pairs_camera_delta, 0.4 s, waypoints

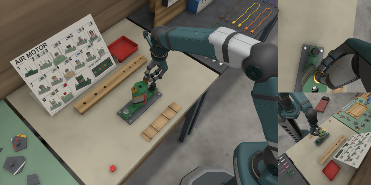R 39 -68 1021, -59 58 56, 77 18 62, 5, tips 15 38 123, 21 57 124, 4 59 125. Base. Camera 964, 0 -58 -82

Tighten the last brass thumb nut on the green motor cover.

position x=+1 y=+7 z=-4 rotation rx=-0.4 ry=+26.4 rz=+37.4 grip=-5 thumb thumb_x=+1 thumb_y=+3 thumb_z=-1 index index_x=+0 index_y=-2 index_z=+0 middle middle_x=+0 middle_y=-1 middle_z=+0 | base forward=+0 left=+0 turn_left=+0.0
